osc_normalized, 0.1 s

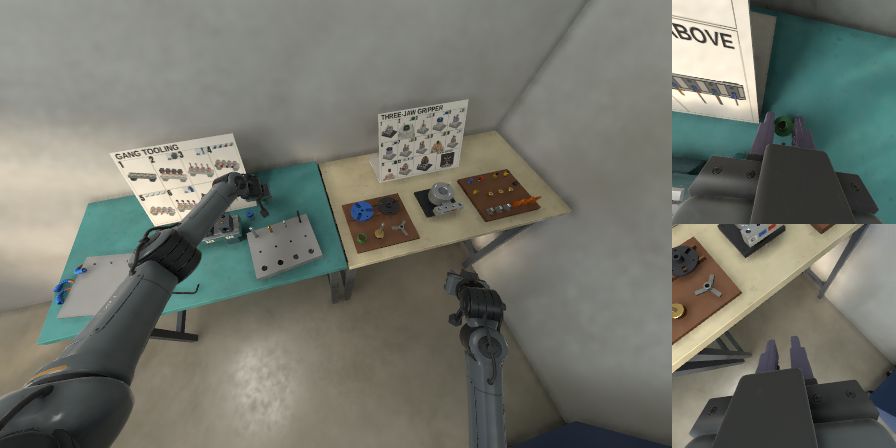R 531 -294 984, 61 -11 -79, -4 -99 11, 20. L 709 470 912, 44 24 -86, 48 -88 0, 27. Base. Head 15 60. Camera 225 17 1674, 49 13 -86, 26 -97 0

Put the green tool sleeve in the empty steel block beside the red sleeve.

[0.000, 0.000, 0.000, 0.000, 0.000, 0.000, 0.57, 0.001, -0.002, 0.081, 0.000, 0.000, 0.000, 0.99, 0.000, 0.000, 0.000, 0.000, 0.000]
